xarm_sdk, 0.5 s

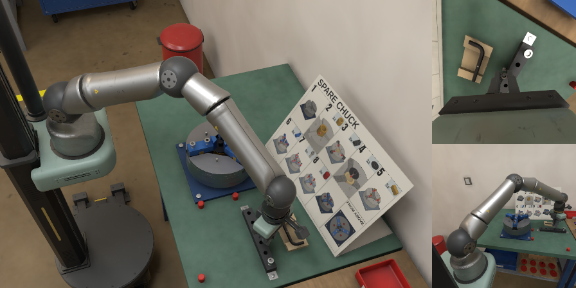R 483 -478 43, 0 0 -100, -87 -49 0, 15. Base. Camera 155 -968 1140, 21 59 -78, 95 -31 1
arm.set_servo_cartesian([483.3, -478.3, 43.1, 179.9, -0.1, -60.4])
arm.set_gripper_position(114)
base.move(0.0, 0.0, 0.0)

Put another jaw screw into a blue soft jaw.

arm.set_servo_cartesian([483.2, -474.4, 109.7, 179.9, -0.1, -60.4])
arm.set_gripper_position(3)
